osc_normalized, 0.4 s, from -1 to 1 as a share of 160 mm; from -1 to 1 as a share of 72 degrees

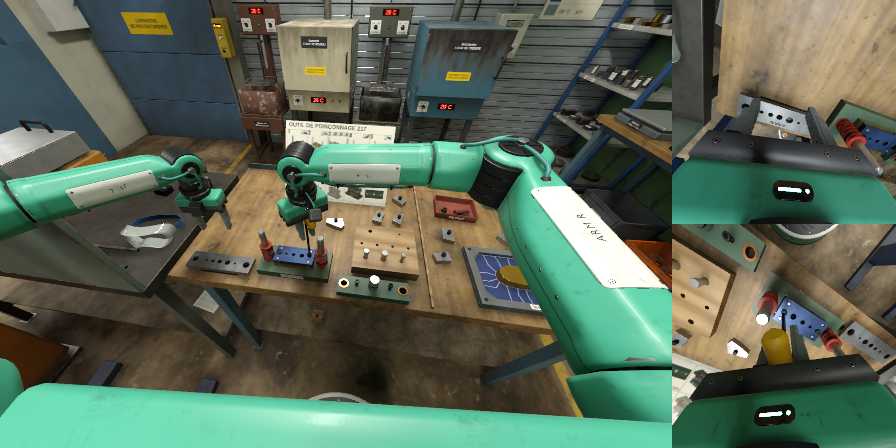R 533 104 161, -1 1 -100, -60 80 1, 19. L 592 398 115, -1 0 -100, 8 -100 0, 68. Base. Head 3 46. Camera 137 6 611, 69 3 -72, 5 -100 0

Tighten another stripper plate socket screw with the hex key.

[-0.003, 0.000, 0.000, 0.005, -0.005, 0.640, 0.79, 0.000, 0.000, 0.000, 0.000, 0.000, 0.000, -0.23, 0.000, 0.000, 0.000, 0.000, 0.000]
